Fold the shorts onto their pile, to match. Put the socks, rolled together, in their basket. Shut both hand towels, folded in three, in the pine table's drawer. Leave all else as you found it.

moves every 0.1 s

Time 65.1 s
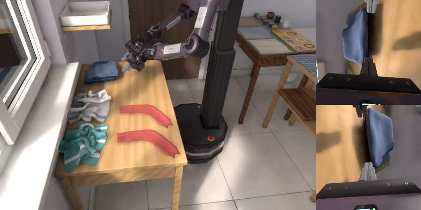C540 R443691595429566474434425491000e551630663 L448691562425565508566575508000e547619499

R491517498 L493517500
R489516498 L492516500
R488515498 L491515500
R489511499 L493511500
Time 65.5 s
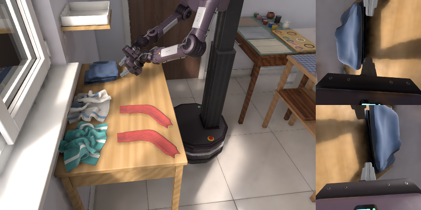C540 R438699594429566474434425491000e546631658 L444699562425566508566575508000e545621504

R492507500 L496507499
R497503500 L499503499
R500500500
hold
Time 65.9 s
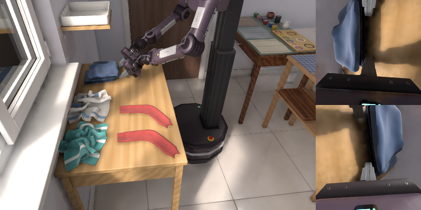C540 R436701594429566473434425491000e543631656 L443701562425566508566575508000e544621506

hold
hold
R499499500 L499499500
R497499500 L497499500
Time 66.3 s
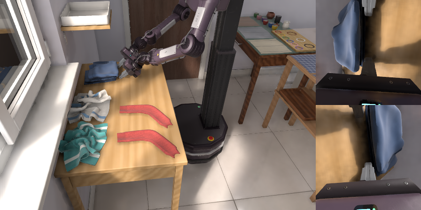C540 R435701594429566474434425491000e543630656 L443701562425566508566574508000e544621506

R496500500 L496499500
R496500500 L495499500
R496499500 L495499500
R496499500 L495498500
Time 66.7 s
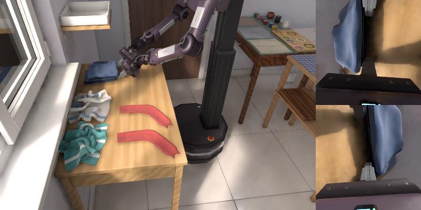C540 R433701593429566473434426491000e541630655 L440701561425566508566574508000e542621507

R497499500 L495498501
R497499500 L495499500
R497499500 L495499500
R496499500 L495499500
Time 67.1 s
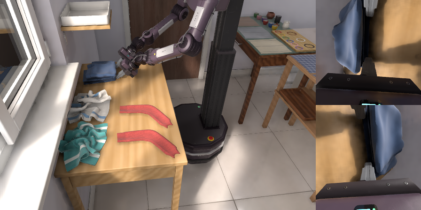C540 R431701593429566474434425491000e540630655 L438701561425566508566574508000e541621508

R496499500 L495499500
R496499500 L495499500
R497499500 L495499500
R497499500 L495499500500500499500
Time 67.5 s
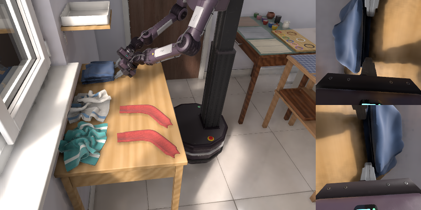C540 R429701593429566474434425491000e538630654 L435701561425566508566574508000e539621509

R496499500 L495499500
R496499500 L495499499
R497499500 L495500499
R497499500 L495499500
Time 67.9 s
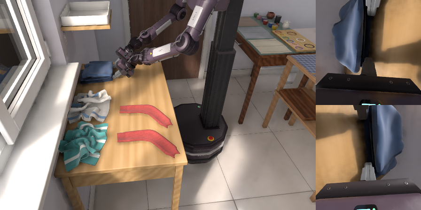C540 R427701593429566474434425491000e536629653 L432701561426566508567574508000e538621510

R496499500 L495499501
R496499500 L495499500
R497499500 L495499500
R497499500 L496499500
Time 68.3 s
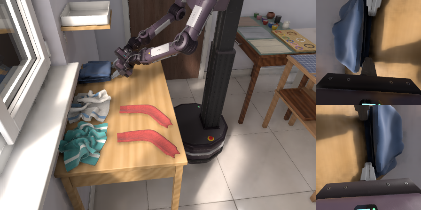C540 R425701593429566474434425491000e535629652 L430701561426566508567574508000e536620512

R497499500 L496499500
R497499500 L497499500
L498499500
hold
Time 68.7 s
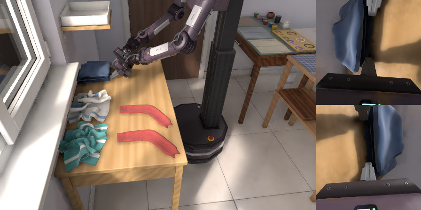C540 R424701593429566474434425491000e534629652 L428701561426566508567574508000e535620512

hold
R512493501501500498514 L512492501500500498514
R524486503501500495511 L523485502500500496511
R532482506501500493500 L532482503501500494500
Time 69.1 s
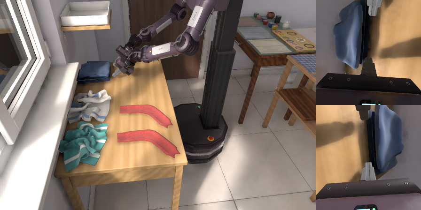C540 R431697593433570474430429490000e538630655 L435697561429570508570571508003e538620508

R534481507501501493513 L535483504501499493513
R527487507501502493500e519502508 L533489503503494493500e513499488
R519494507501502493500e513502502 L529494503505489494504
R516496507501503494500 L528497504505486495500
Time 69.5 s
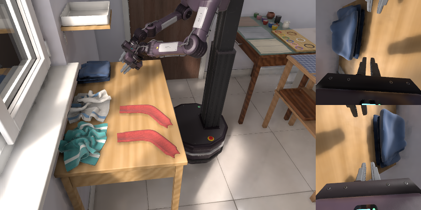C540 R442693597440577477423437491013e547631660 L449692563435576505575563520015e546620502

R517496507501503494503 L528497505505485495505
R517495508501503494500 L529496505505485495500
R517496508501503494500 L528496505505485495500
R516496508501503494500 L527497506505485495500
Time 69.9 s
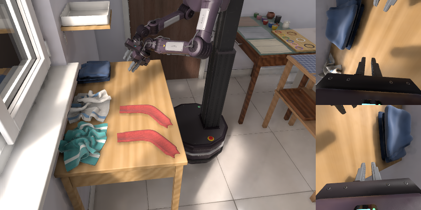C540 R449691600446582481417444494016e551631662 L461691565441581497572555542016e552622503

R515496508501503493504 L527497506504485495504
R513496508501503493500 L527497507504486494500
R514497508501503494500 L526497508505486495500
R514498508502503494500 L526497509505485495500
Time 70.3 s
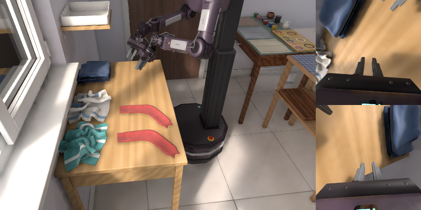C540 R455689604454588485412453497020e555631662 L473690568449586491564545562020e555624506

R513498509502503494503 L525497509505485495503
R512498509501503494500 L524497509505485495500
R511497509501503494500 L524497509504486495500
R510497510501503494500 L523498510504486495500
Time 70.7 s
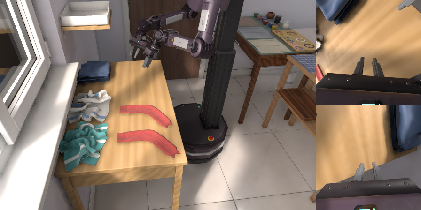C540 R460688608462592489408462500023e558631662 L483689573459590487552535578023e556626509

R509498510501503494503 L521498510505485495503
R509498510501503493500 L520497511505485495500
R509498511501503493500 L520497512505486494500
R508498511501503494500 L519498511505486494500
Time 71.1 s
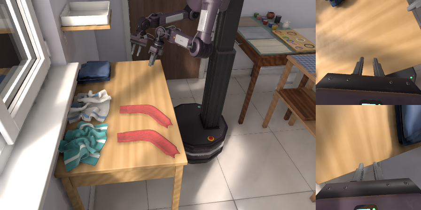C540 R463688613471595492404471504026e560631658 L492688578469594486535524590026e555627513

R507498511502503494504 L518498511505485495504
R506499512502503494500 L517498511505485495500
R506499512501503494500 L516498512505486495500
R506499512501503494500 L516499513505486495500
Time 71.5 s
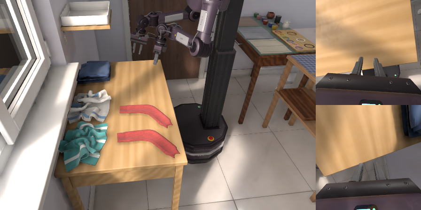C540 R466688618480598495402480508030e561631655 L499687583479597488515515598030e556629518

R505498512501503494503 L515499514505485495503
R504499513501503494500 L513499514505485495500
R504499514502503494500 L512499515505486495500
R502499514502503494500 L510499516505486495500
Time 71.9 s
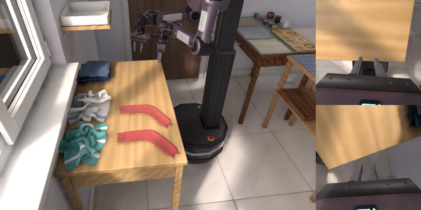C540 R467687624488599498401489512033e561632652 L504687590489599493493507600033e558630524

R501499514501503494504 L508499515505486495504
R501499514501503493500 L507499515505485494500
R500499513501503494500 L506500514504486495500
R500499510501503495500 L504500511504489496500
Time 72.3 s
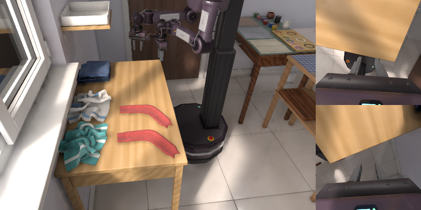C540 R467687630498600499401498517037e557632649 L507687597498600498472501596037e560632532

R500499507501502497500 L503500507503493497500
R501499503 L501499504501496499500
hold
hold
hold
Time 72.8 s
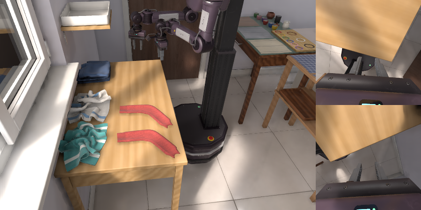C540 R467687631500600500402500518037e556632648 L507687598500600500467500594037e561632536

hold
hold
R501500499
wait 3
B500502501
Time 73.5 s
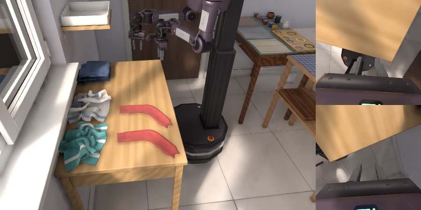C540 R467687631500600500402500518037e556632649 L507687598500600500467500594037e561632535

B502508503
B504517506
B506526509
B508535512
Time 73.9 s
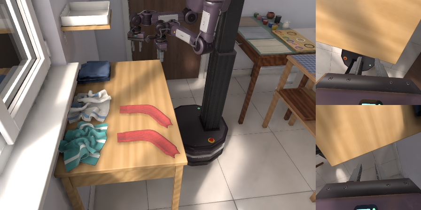C540 R466687623500600500401500516037e554632641 L506687591500600499466501594037e562632528

B509542515
B510548517
B512554519
B513559521
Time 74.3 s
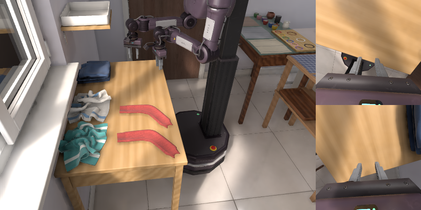C540 R462687595500600500401500511037e550632619 L504687565500600500461500592037e563632506

B513562523
B514565524
B514567524
B514566524
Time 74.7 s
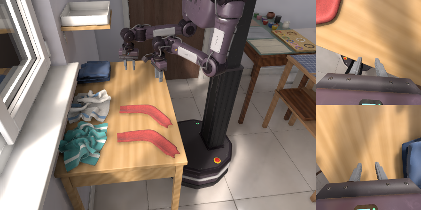C540 R460687557500600500400500504037e546632587 L504687530500600500454500589037e567632476

B514565523
B513563522
B512560522
B512555520
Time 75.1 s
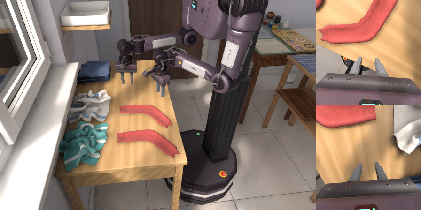C540 R460687520500600500400500497037e544632556 L506687496500600500448500585037e573632447

B511549518
B509543516
B508536513
B507528510
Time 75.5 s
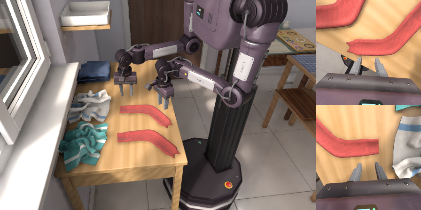C540 R462687494500600500400500492037e544632535 L509687473500600500444500583037e578632427

B504519507
B502510503
hold
hold
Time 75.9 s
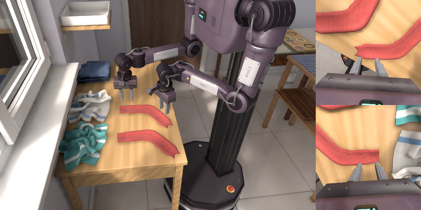C540 R463687488500600500400500491037e544632529 L511687466500600500443500582037e580632421

hold
hold
hold
R501505497 L500504498
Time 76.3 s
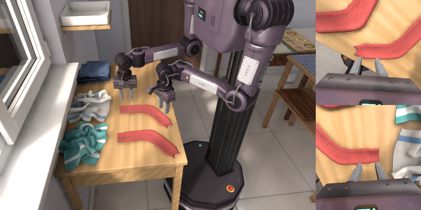C540 R463687488500600500400500491037e544632529 L510687467500600500443500582037e580632421

R500511496 L499510498
R499516495 L499516498
R499519496 L499520498
R500521497 L500521499
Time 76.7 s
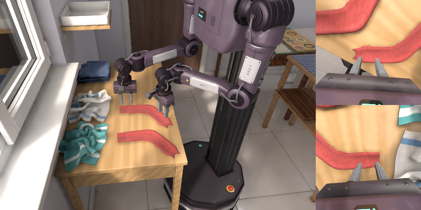C540 R462694486500600500400500491037e542632529 L509694466501600500443500582037e583632428

R501521499 L501520499
R501516500500500500500 L502516499
R501510500 L502511500
R501504500 L501505499
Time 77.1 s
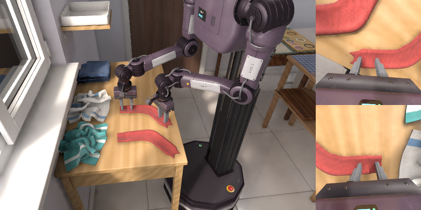C540 R462702486500600500400500491037e541632529 L510702466501600500443500582037e586631434

R501501500
L501499500
hold
hold
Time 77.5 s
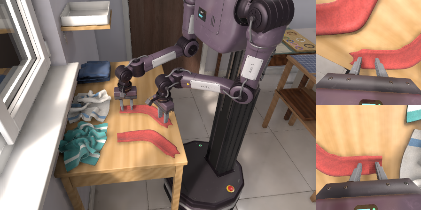C540 R462702486500600500400500491037e541632529 L510702466500600500443500582037e587631434

R501500500 L501501500
R501501500 L501502500
R501502500 L501502499
R501503499 L501502499
